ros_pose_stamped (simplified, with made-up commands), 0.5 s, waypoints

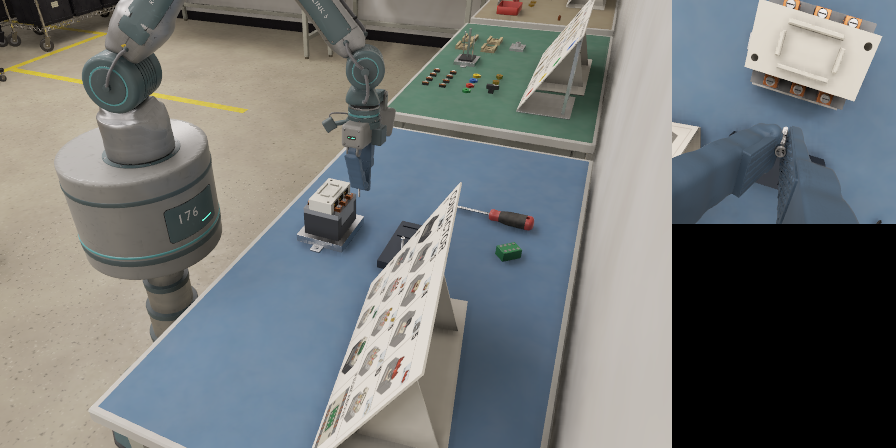R 518 171 141, 4 -10 -99, -13 99 -10, 4. Base. Camera 1017 -691 732, -45 69 -57, 84 54 -2
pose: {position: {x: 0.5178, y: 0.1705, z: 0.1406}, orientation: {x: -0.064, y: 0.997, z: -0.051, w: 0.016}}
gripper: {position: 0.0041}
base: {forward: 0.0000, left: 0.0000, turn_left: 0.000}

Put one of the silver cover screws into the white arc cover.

pose: {position: {x: 0.4263, y: 0.2059, z: 0.1536}, orientation: {x: -0.064, y: 0.997, z: -0.053, w: 0.007}}
gripper: {position: 0.0000}
base: {forward: -0.0005, left: 0.0006, turn_left: 0.000}
